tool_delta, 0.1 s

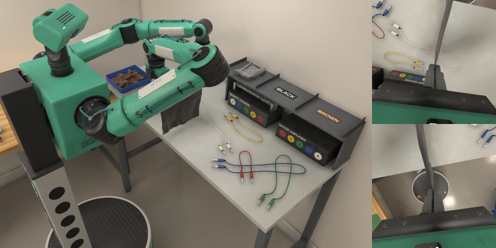R -114 766 1145, 3 100 -2, 62 -3 -78, 2. L 71 769 1294, 1 100 -6, -63 6 77, 2. Base. Camera 1891, 0 64 77, 100 0 0

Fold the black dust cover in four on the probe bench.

R500498500500500500498 L500502500500500500498
